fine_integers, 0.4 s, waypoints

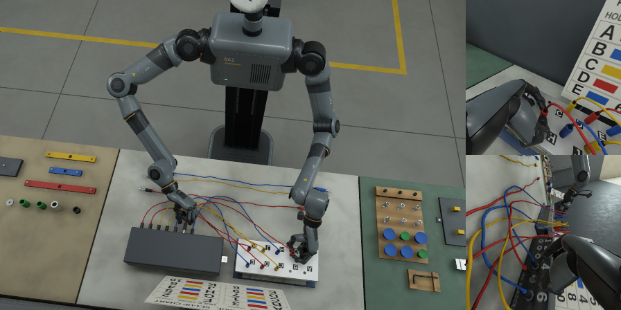R 632 -169 74, 71 0 -70, 14 98 15, 10, tips 17 28 123, 25 65 124, 6 44 75, -13 40 66. L 709 240 106, 39 -60 -70, -74 -66 15, 1, tips 17 -33 107, 25 -56 109, 6 -45 63, -14 -43 56. Base. Camera 965 22 1394, -44 -3 -90, -12 99 3
63225,-16893,7420,2367,23385,1037,1020,1715,2783,12331,2518,6524,12440,560,4383,7505,-1309,3998,6639,70917,24001,10572,23544,-9706,8842,148,1673,-3263,10705,2478,-5636,10901,560,-4486,6349,-1355,-4268,5636,0,0,0

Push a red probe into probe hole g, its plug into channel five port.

63378,-16898,7356,2174,23475,998,1086,1719,2732,12341,2541,6557,12441,560,4384,7445,-1330,4020,6589,71039,23985,8907,23585,-9694,8705,0,2125,-5448,9527,2279,-3541,9295,560,-4489,6428,-1353,-4271,5627,-2,-1,-1
